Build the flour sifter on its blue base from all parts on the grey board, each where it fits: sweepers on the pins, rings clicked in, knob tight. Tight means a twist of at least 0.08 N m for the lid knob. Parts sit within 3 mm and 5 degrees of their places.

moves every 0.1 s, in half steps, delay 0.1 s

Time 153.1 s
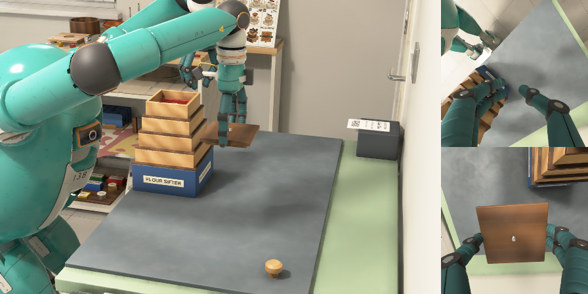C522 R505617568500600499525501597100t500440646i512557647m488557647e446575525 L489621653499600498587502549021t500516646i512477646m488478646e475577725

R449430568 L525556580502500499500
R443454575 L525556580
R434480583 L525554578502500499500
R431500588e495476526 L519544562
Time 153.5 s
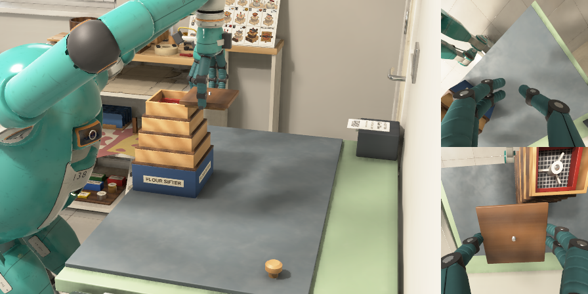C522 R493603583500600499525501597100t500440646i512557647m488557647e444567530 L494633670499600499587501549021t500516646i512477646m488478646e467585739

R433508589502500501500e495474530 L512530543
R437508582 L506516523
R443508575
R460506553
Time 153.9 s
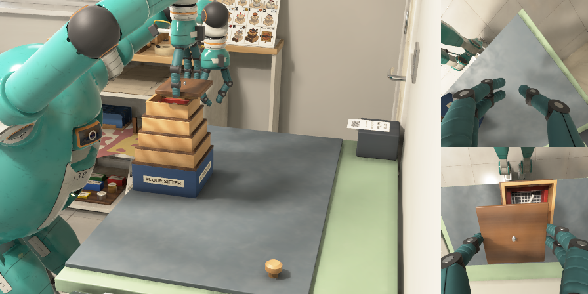C522 R478604601500600499525501597100t500440646i512557647m488557647e444562537 L497640680500600500587500549021t500516646i512477646m488478646e461589745

R480504525
R493500508
R497500503
hold
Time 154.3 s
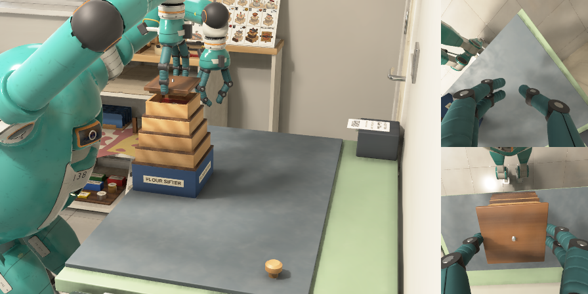C522 R472605609500600499525501597100t500440646i512557647m488557647e444561540 L497640680500600500587500549021t500516646i512477646m488478646e461589745

hold
hold
R502504501503500497500
R502510501505502491500
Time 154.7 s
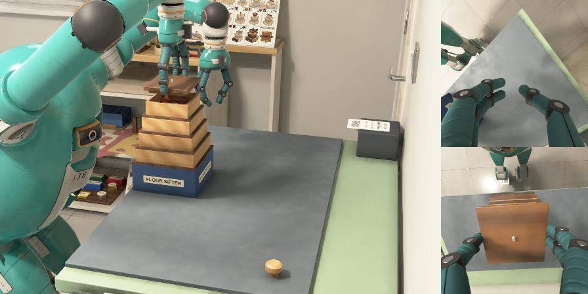C522 R472605609500600500525500597100t500440646i512557647m488557647e444561541 L497640680500600500587500549021t500516646i512477646m488478646e461589745

R501512502505502489500
R501512502505500491500
R501512502504500495500
R502510501
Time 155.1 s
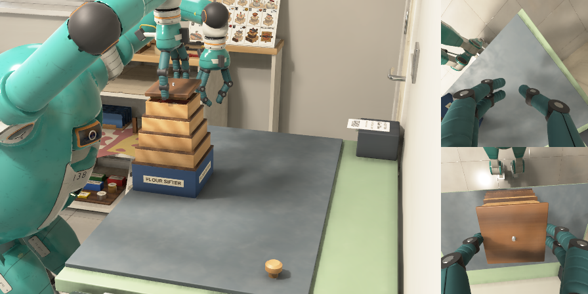C522 R473608609507600503526495596100t500440646i512557647m488557647e443561538 L497640680500600500587500549021t500516646i512477646m488478646e461589745

R499506498
R495504496
R494502498
R496500499498500501500
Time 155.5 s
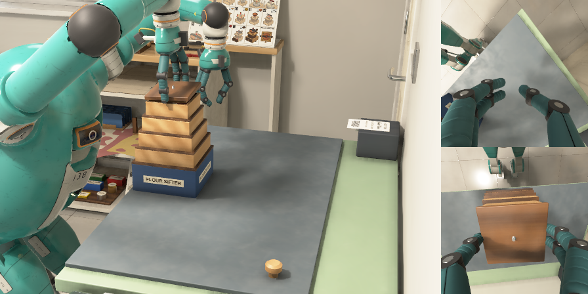C522 R472610609507600504526495596100t500440646i512557647m488557647e443562537 L497640680500600500587500549021t500516646i512477646m488478646e461589745

R498502499496500507500e503496511
R502506501495500511500e508498517
R503508503495500511500
R503506503495500509500
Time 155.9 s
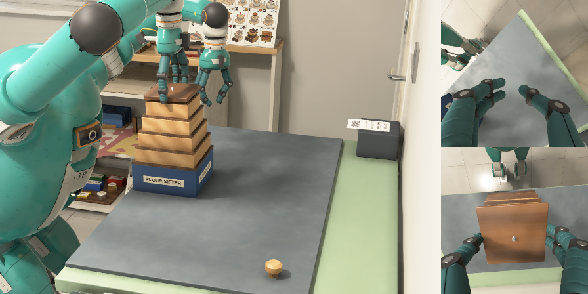C522 R472611609502600501526499596100t500440646i512557647m488557647e444562538 L497640680500600500587500549021t500516646i512477646m488478646e461589745

R502504499
R501502496
hold
R500500500
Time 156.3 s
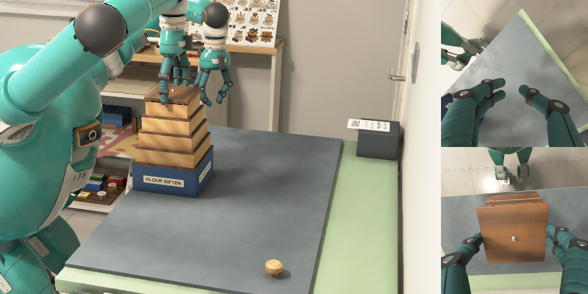C522 R472611609499600499526501596100t500440646i512557647m488557647e446562540 L497640680500600500587500549021t500516646i512477646m488478646e461589745

R499504502
R501506502
hold
hold
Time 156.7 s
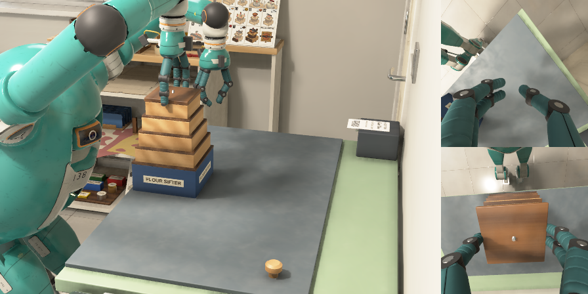C522 R473612609499600499526501596100t500440646i512557647m488557647e446563540 L497640680500600500587500549021t500516646i512477646m488478646e461589745

hold
Rt500513501i500489501m500490501
Rt500501500i500500501m500500501
Rt500499500i500501500m500502500
Rt500498500i500502500m500502500
Rt500497500i500503500m500503500
Rt500493500i500507500m500507500
hold
Rt500497500
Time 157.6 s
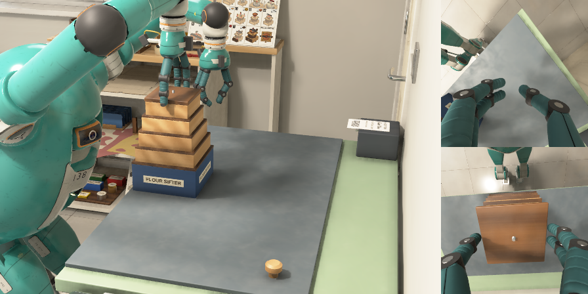C522 R473612609499600499526501596114t500433646i512564647m488565647e446563540 L497640680500600500587500549021t500516646i512477646m488478646e461589745

hold
Ri500501500
hold
R499498502
R499490502
R500474500
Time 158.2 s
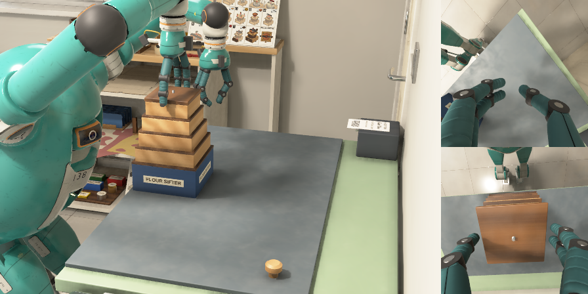C522 R473612609499600499526501596118t500432646i512567647m488567647e446563540 L497640680500600500587500549021t500516646i512477646m488478646e461589745

R500464500
R500464500
R500474500
R500488500
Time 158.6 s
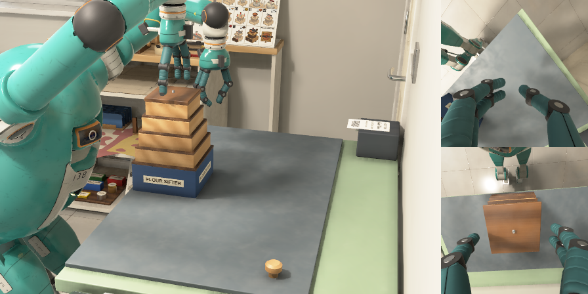C522 R473605609499600499526501596118t500432646i512567647m488567647e445561541 L497640680500600500587500549021t500516646i512477646m488478646e461589745

hold
R500500500
hold
R505496491t500509500i500492500m500493500
R514488475498498499500t500512500i500489500m500489500
R525488449500494500500t500511500i500489500m500490500e491504472
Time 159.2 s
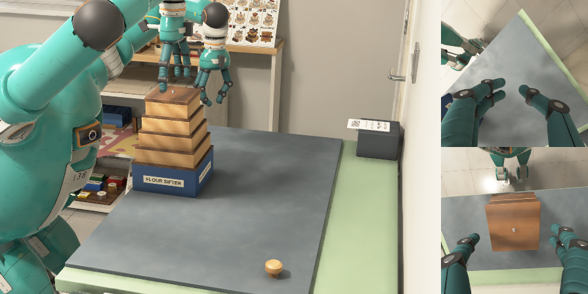C522 R473604609499600499526501597114t500434646i512565647m488565647e445560541 L497640680500600500587500549021t500516646i512477646m488478646e461589745

R536494425500488500500t500506500i500489500m500490500e490516455
R545500409500486500500t500504500i500489500m500490500e490524449 L500500500
R549502404500486500500t500505500i500489500m500490500e491526452
R549504404500486500500t500506500i500489500m500490500e492526456
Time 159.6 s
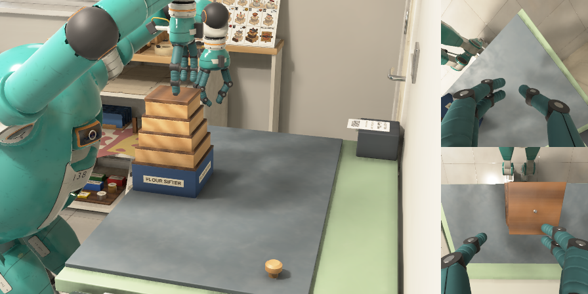C522 R480602594499600499519501598089t500445646i512550647m488551647e443564533 L497640680500600500587500549021t500516646i512477646m488478646e461589745

R546514407498486499500t500508500i500488500m500489500e493528458
R545532411498486499500t500508500i500488500m500489500e495532461
R543546417500488500500t500508500i500489500m500488500e495536461
R542556419500488500500t500508500i500495500m500495500e496538463
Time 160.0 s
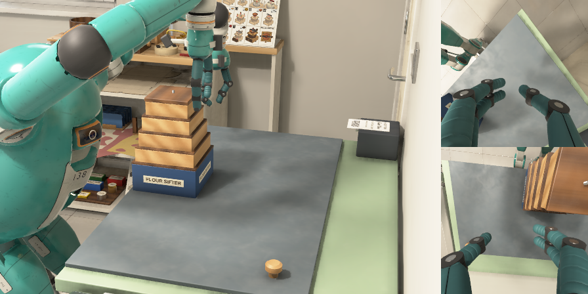C522 R491605574499600499508501600067t500453646i512537647m488539647e441570524 L497640680500600500587500549021t500516646i512477646m488478646e461589745

R542556421499488498500t500509500i500496500m500494500
R540556420499488498500t500511500
R540556418498488499500t500505499i500494499m500493499
R542556421500488500500t500503499i500499499m500498499
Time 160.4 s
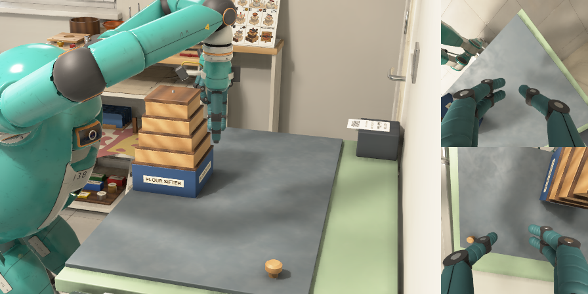C522 R500617557500600499499501600049t500464646i512530647m488531647e440578516 L497640680500600500587500549021t500516646i512477646m488478646e461589745

R542558421500488500500t500505499i500497499m500497499
R542558419498488499500t500512497i500493498m500493498e505530489
R540558418499488498500t500501500i500499500m500499500e507526492
R540556420501488498500t500498501i500503501m500503501
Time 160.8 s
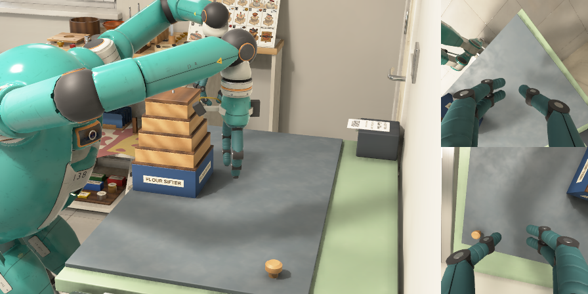C522 R509630540499600500490500600037t500472644i512526646m488526646e441586513 L497640680500600500587500549021t500516646i512477646m488478646e461589745

R540556420500488500500
R542556421498488499500
R542558419498488499500
R539554424499490498500
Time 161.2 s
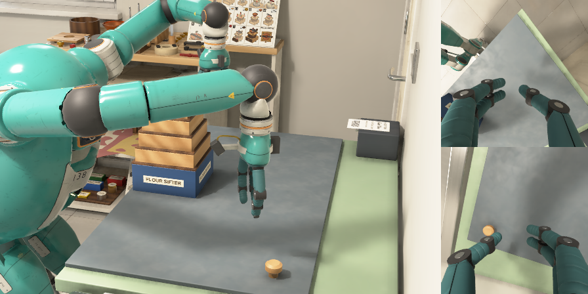C522 R518642522499600500482500598041t500470645i512528646m488528647e445593513 L497640680500600500587500549021t500516646i512477646m488478646e461589745

R537548430499490498500
R528536448500492500500
R517522472500494500500
R508508488
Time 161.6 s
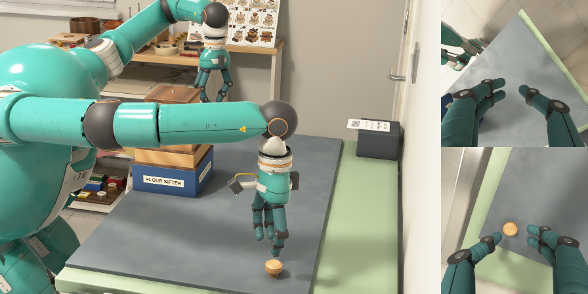C522 R526652508500600501475499597041t500470645i512528647m488528647e452601519 L497640680500600500587500549021t500516646i512477646m488478646e461589745

hold
hold
hold
hold
hold
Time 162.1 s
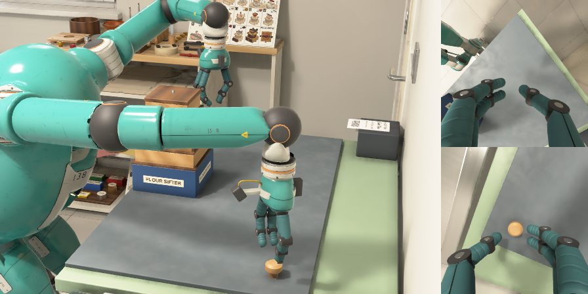C522 R527653506500600500473500596041t500470645i512528647m488528647e454602520 L497640680500600500587500549021t500516646i512477646m488478646e461589745

R502520501
R502538499
R502546499
R504540501
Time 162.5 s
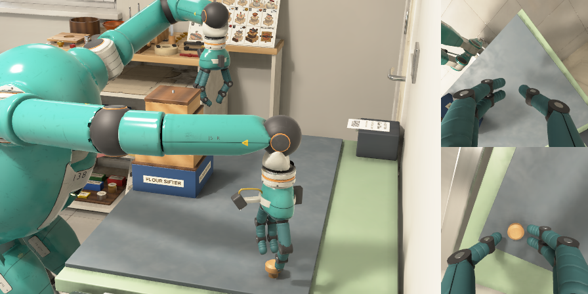C522 R527658506500600500473500596041t500470645i512528647m488529647e454604520 L497640680500600500587500549021t500516646i512477646m488478646e461589745

R501524502
R500508500
hold
hold
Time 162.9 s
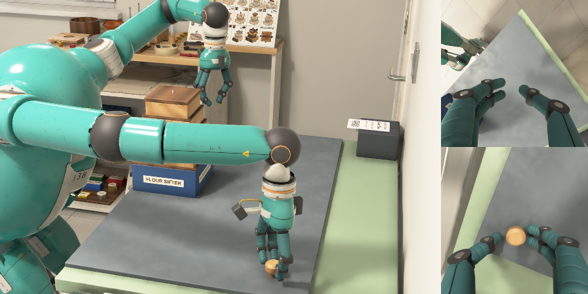C522 R528663506500600500473500596041t500470645i512528647m488529647e454607519 L497640680500600500587500549021t500516646i512477646m488478646e461589745

Rt500504500i500496500m500495500
Rt500505500i500495500
Ri500495500m500495500
Rt500505500i500495500m500495500
Rt500505500i500495500m500495500
